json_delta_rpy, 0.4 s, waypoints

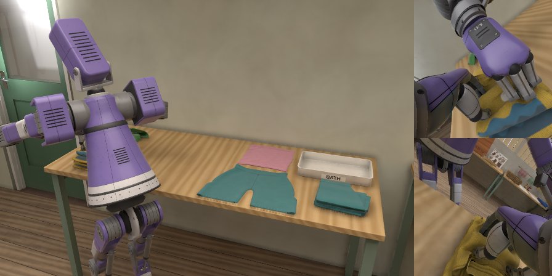R 409 -88 86, 0 0 -100, -55 84 0, 35, tips 15 19 125, 21 68 125, 4 69 125, -12 65 122. L 487 -37 87, 1 0 -100, -55 84 0, 34, tips 15 -22 124, 21 -71 126, 4 -70 125, -13 -64 122. Base. Camera -1304 418 879, 76 -52 -39, -57 -82 -1

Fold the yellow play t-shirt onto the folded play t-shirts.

{"right": {"position": {"x": -3.4, "y": 4.4, "z": -2.0}, "rotation": {"roll": 0.1, "pitch": 0.2, "yaw": 0.1}, "grip": 0.35, "thumb": {"thumb_x": 0.6, "thumb_y": 3.1, "thumb_z": -0.4}, "index": {"index_x": 0.2, "index_y": 0.3, "index_z": 0.1}, "middle": {"middle_x": 0.0, "middle_y": 1.4, "middle_z": 0.5}, "ring": {"ring_x": -0.1, "ring_y": 1.0, "ring_z": -0.1}}, "left": {"position": {"x": -3.7, "y": 5.4, "z": -3.1}, "rotation": {"roll": 0.3, "pitch": 0.3, "yaw": 0.1}, "thumb": {"thumb_x": 0.7, "thumb_y": 0.7, "thumb_z": -0.3}, "index": {"index_x": 0.1, "index_y": 1.4, "index_z": 0.1}, "middle": {"middle_x": 0.0, "middle_y": -0.5, "middle_z": 0.1}, "ring": {"ring_x": 0.0, "ring_y": 0.1, "ring_z": 0.0}}}
